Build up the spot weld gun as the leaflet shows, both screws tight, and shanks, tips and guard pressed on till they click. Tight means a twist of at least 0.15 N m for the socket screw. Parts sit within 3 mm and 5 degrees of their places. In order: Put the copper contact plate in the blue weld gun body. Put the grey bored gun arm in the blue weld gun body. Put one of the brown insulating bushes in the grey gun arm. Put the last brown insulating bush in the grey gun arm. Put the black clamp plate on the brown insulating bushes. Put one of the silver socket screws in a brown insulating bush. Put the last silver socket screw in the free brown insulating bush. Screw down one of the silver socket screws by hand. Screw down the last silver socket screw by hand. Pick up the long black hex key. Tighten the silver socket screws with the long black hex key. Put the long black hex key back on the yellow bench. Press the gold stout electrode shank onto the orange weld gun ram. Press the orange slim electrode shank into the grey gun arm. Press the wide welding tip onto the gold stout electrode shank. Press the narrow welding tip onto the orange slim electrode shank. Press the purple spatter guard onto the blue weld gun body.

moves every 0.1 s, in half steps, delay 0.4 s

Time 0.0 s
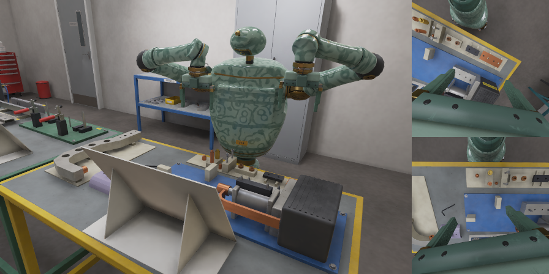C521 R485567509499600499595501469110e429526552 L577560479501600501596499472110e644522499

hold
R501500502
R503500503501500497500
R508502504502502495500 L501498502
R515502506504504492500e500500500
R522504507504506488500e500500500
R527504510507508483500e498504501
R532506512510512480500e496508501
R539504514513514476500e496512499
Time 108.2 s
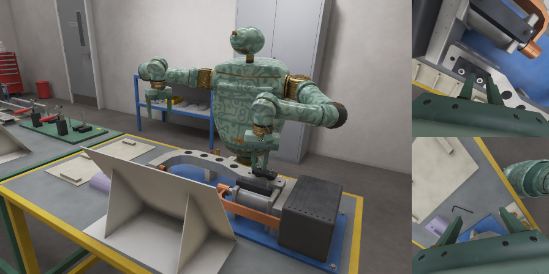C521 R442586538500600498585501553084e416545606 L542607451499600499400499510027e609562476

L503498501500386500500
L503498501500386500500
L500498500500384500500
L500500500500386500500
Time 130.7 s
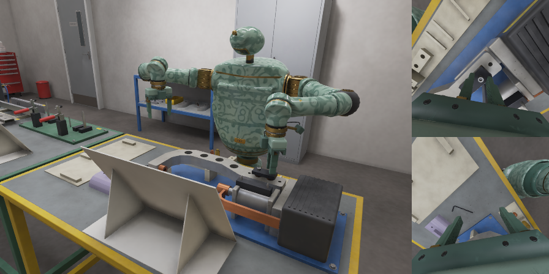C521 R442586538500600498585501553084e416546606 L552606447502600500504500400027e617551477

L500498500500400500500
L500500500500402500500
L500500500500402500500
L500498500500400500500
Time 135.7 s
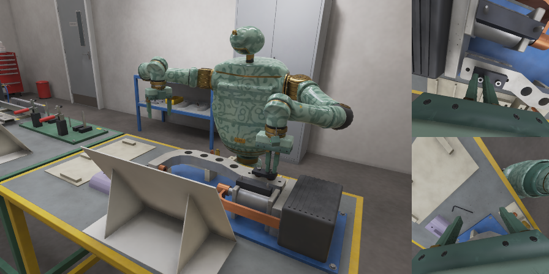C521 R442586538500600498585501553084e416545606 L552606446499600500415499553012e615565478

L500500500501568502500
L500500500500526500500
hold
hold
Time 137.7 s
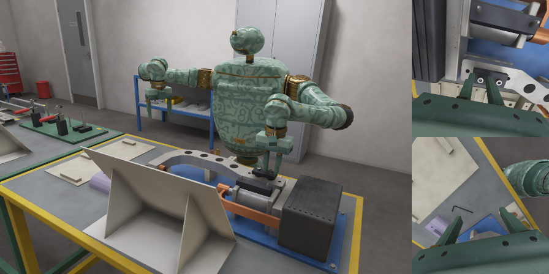C521 R442586538500600498585501553084e416546606 L552606446499600499410499543027e615565477

L501498502500388500500
L500498500500388500500
L500498500500386500500
L501500502500386500500
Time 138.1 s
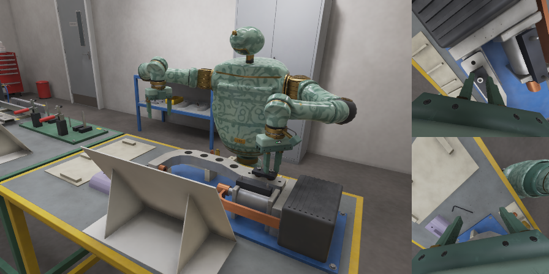C521 R442586538500600498585501553084e416546606 L552606446500600498407500462027e616559477

L501500502500386500500
L501498502500386500500
L500498500500386500500
L500498500500386500500
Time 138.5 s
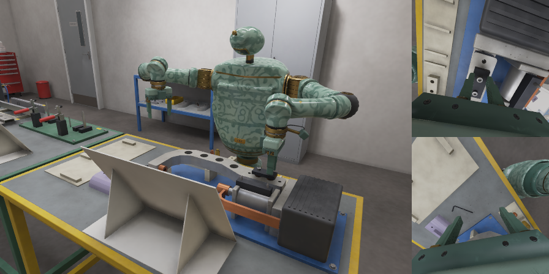C521 R442586538500600498585501553084e416546606 L552606447501600499465499406027e617554477

L501498502500388500500
L501498502500388500500
L501498502500386500500
L500498500500386500500
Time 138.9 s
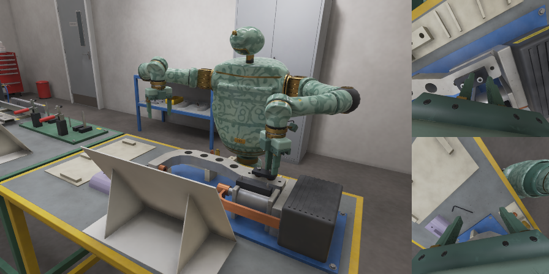C521 R442586538500600498585501553084e416546606 L552606447502600500546499411027e617549477

L500500500500388500500
L500500500500386500500
L500498500500386500500
L500498500498386501500
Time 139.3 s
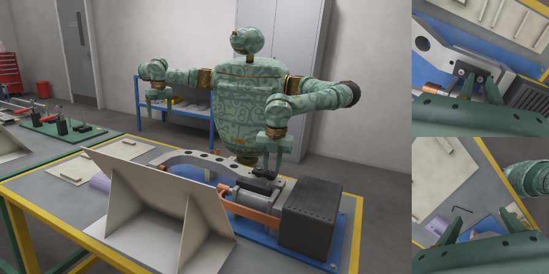C521 R442586538500600498585501553084e416546606 L551606447501600502597499474027e617544477

L501498502498396501500
L501498502500434500500
L501498502500474500500
hold
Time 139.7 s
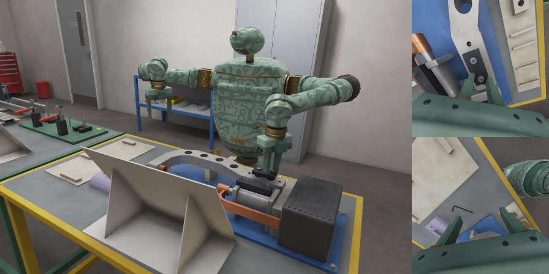C521 R442586538500600498585501553084e416546606 L551606446500600502584499554027e616539478

hold
L500498500500500500473
hold
hold
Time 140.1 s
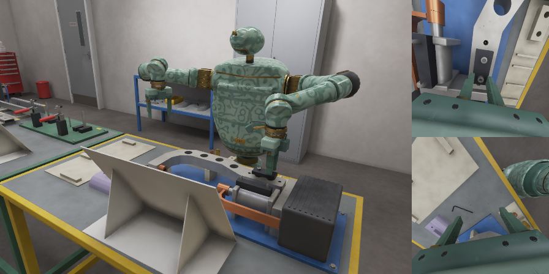C521 R442586538500600498585501553084e416546606 L551606446499600501556499583027e615536478

hold
hold
hold
L499500498500508500500
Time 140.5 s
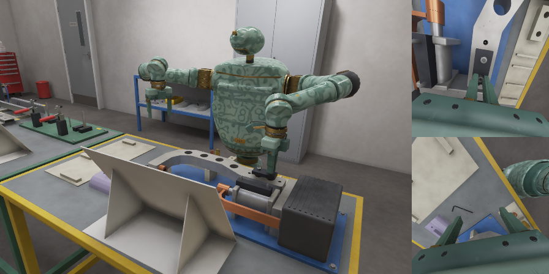C521 R443586539500600498585501553084e416546606 L551606447500600502556499583012e615536478

L499500498501548502500
L499500498501590502500
L499500498500610500500
L500500500498614501500
L500500500498616501500
L500500500500616500500
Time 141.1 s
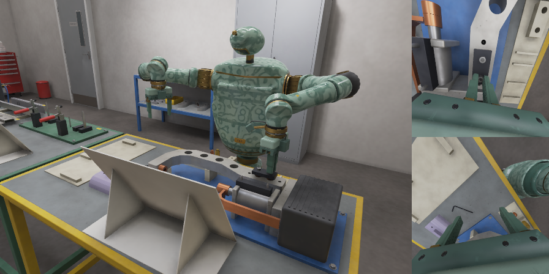C521 R443586539500600498585501553084e416546606 L551606447500600502567499574012e615537478

L500500500500616500500
L500500500500614500500
L500500500500614500500
L500500500500614500500
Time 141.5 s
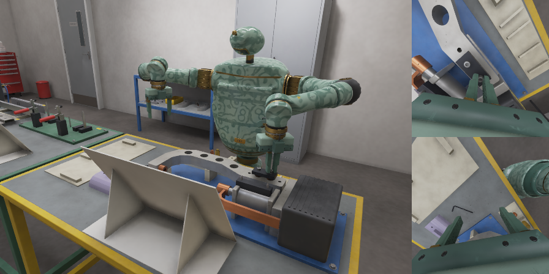C521 R442586538500600498585501553084e416546606 L551606447501600502600499502012e617542477

L500500500500614500500
L500500500500614500500
L500500500500614500500
L500500500500614500500
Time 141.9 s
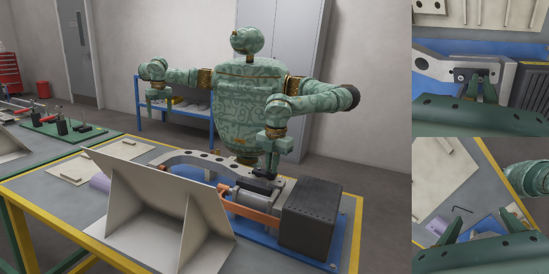C521 R442586539500600498585501553084e416546606 L551606447502600501569499427012e617548477

L500500500501614502500
L500500500501614502500
L502500499500616500500
L501500497498614501500
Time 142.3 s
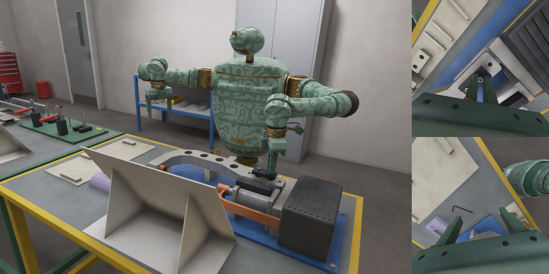C521 R442586539500600498585501553084e416546606 L552606447502600499492499400012e617553477

L501500497498614501500
L499500498498614501500
L499500498498614501500
L499500498498614501500
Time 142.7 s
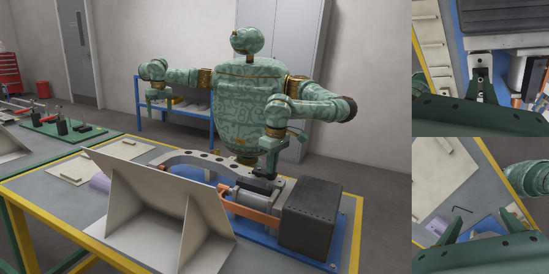C521 R442586539500600498585501553084e416546606 L552606447500600499421499439012e617558477

L499500498500614500500
L499500498500614500500
L499500498499616503500
L499500498499614503500
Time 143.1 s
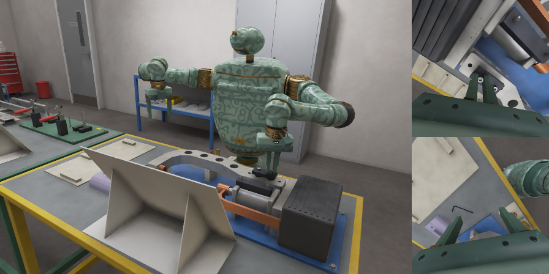C521 R443586539500600498585501553084e416546606 L552606446499600499402499518012e616563477

L499500498498614501500
L499500498500606500500
L499500498500568500500
hold
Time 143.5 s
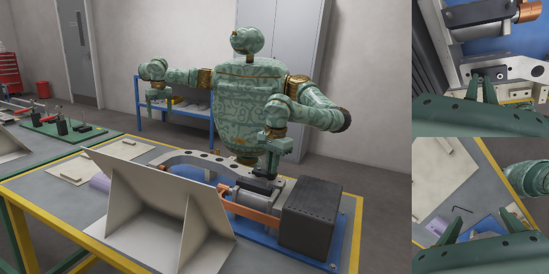C521 R442586539500600498585501553084e416546606 L551606446499600500448499585012e614568478

hold
hold
L500500500500500500500
hold
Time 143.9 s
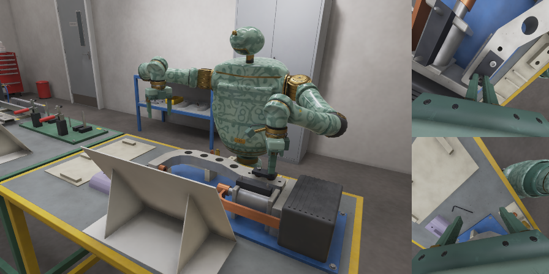C521 R442586539500600498585501553084e416546606 L551607446499600502515499599012e612573479

hold
hold
L500500500500500500500
hold
hold
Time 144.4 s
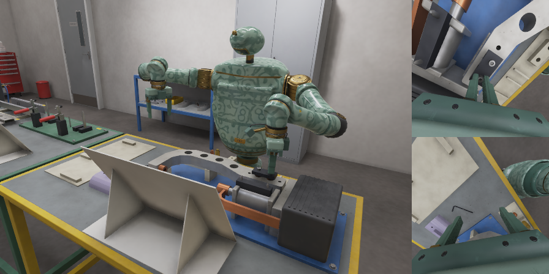C521 R442586539500600498585501553084e416546606 L551607446499600502517498598012e612573479

hold
L500500500500498500515
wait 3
L501498502500488500500
L500498500498448501500
